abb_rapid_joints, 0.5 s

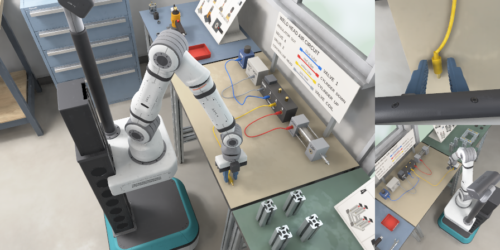R joints 38 14 136 -19 25 69, 338 -258 19, 0 -18 -98, 100 0 0, 28. Torso joints 432. Base. Camera -8 -802 1059, 20 62 -76, 95 -32 -1
MoveAbsJ [38.2,14.3,135.6,-19.1,25.0,68.8], vmax, fine, tool0;
g_MoveTo 28.2;
Set_torso [431.9];
Set_base [0.0,0.0,0.0];

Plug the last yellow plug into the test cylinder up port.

MoveAbsJ [38.1,14.9,135.8,-19.8,24.2,69.5], vmax, fine, tool0;
g_MoveTo 0.2;
